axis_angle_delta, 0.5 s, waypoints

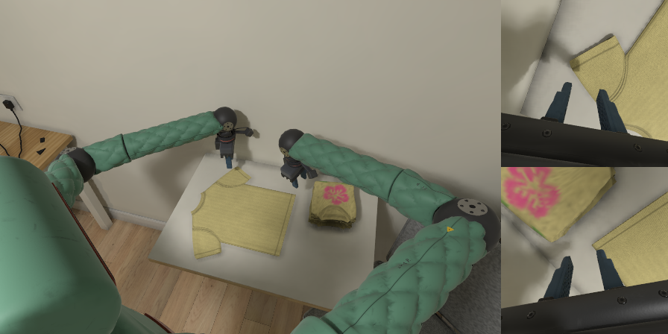R 821 -108 109, 18 -11 -98, -91 36 -21, 36. L 853 183 69, 0 0 -100, -93 -36 0, 38. Base. Camera 47 -284 1017, 62 29 -73, 38 -92 -4

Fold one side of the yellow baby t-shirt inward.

right position: -0.6 2.6 -4.9; rotation: 0.11 0.39 0.91 30.1
left position: 0.4 -1.7 -0.8; rotation: 0.00 -0.01 -1.00 15.5
base: 0.0 0.0 0.0
